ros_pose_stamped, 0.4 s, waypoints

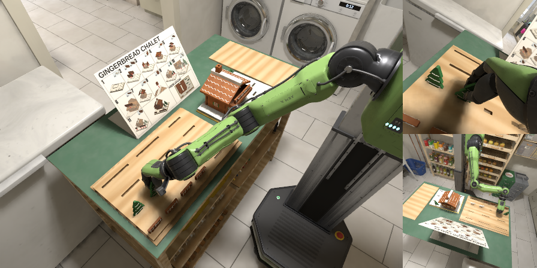R 502 -513 60, 14 0 -99, 0 -100 0, 3, tips 15 39 125, 23 58 125, 6 57 126, -10 41 62. Base. Camera 713 -144 836, -49 -38 -78, -61 79 -1
pose: {position: {x: 0.5025, y: -0.5133, z: 0.0601}, orientation: {x: 0.998, y: -0.001, z: 0.068, w: 0.000}}
gripper: {position: 0.0033}
thumb: {thumb_x: 0.0152, thumb_y: 0.0387, thumb_z: 0.1248}
index: {index_x: 0.0231, index_y: 0.0576, index_z: 0.1249}
middle: {middle_x: 0.0063, middle_y: 0.0566, middle_z: 0.1262}
ring: {ring_x: -0.0100, ring_y: 0.0407, ring_z: 0.0619}
base: {forward: 0.0000, left: 0.0000, turn_left: 0.000}

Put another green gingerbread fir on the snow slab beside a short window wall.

pose: {position: {x: 0.5026, y: -0.5128, z: 0.0945}, orientation: {x: 0.998, y: -0.001, z: 0.068, w: 0.001}}
gripper: {position: 0.0000}
thumb: {thumb_x: 0.0162, thumb_y: 0.0507, thumb_z: 0.1207}
index: {index_x: 0.0224, index_y: 0.0534, index_z: 0.1236}
middle: {middle_x: 0.0061, middle_y: 0.0487, middle_z: 0.1232}
ring: {ring_x: -0.0100, ring_y: 0.0417, ring_z: 0.0573}
